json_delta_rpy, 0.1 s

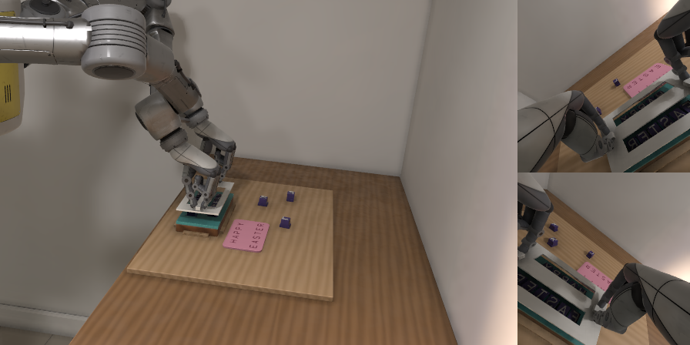R 495 242 928, 0 -1 -100, 99 14 0, 2, tips 16 35 134, 18 58 136, 7 48 68, -11 47 60. L 469 425 927, 0 0 -100, -99 -14 0, 2, tips 16 -35 134, 18 -58 135, 7 -48 68, -11 -47 60. Base. Camera 901 -885 1431, -22 92 -33, 96 27 9

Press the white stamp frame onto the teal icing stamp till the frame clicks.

{"right": {"position": {"x": 0.3, "y": -0.1, "z": -1.8}, "rotation": {"roll": 0.1, "pitch": 0.2, "yaw": 0.1}, "grip": 0.00}, "left": {"position": {"x": -0.2, "y": 0.3, "z": -1.2}, "rotation": {"roll": 0.2, "pitch": 0.2, "yaw": 0.0}, "grip": 0.00}}
